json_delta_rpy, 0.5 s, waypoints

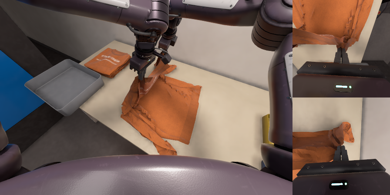R 694 -116 259, 40 -5 -91, 80 -46 38, 2. L 479 15 260, 7 12 -99, -81 58 1, 2. Base. Head 0 55. Camera 121 -8 603, 57 0 -82, 0 -100 -1

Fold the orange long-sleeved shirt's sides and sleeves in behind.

{"right": {"position": {"x": -0.3, "y": -0.6, "z": 12.7}, "rotation": {"roll": 0.1, "pitch": -0.1, "yaw": 0.0}, "grip": 0.00}, "left": {"position": {"x": 0.1, "y": -0.9, "z": 12.8}, "rotation": {"roll": 0.0, "pitch": 0.0, "yaw": -0.1}, "grip": 0.01}, "base": {"forward": 0.4, "left": 0.3, "turn_left": 0.0}}
